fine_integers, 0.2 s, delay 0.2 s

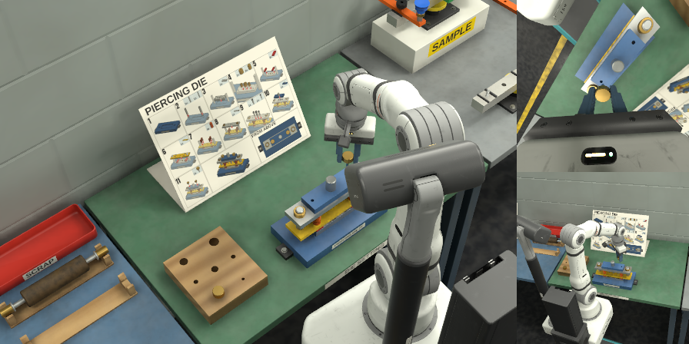R 381 -95 213, 0 1 -100, 67 74 0, 27. Base. Camera -519 674 1556, 56 -33 -76, -55 -83 -5
38051,-9463,21311,-11338,-29250,-89,2651,0,0,0

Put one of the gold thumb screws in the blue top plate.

38249,-10246,19067,-10735,-29508,-14,1798,-7,0,0
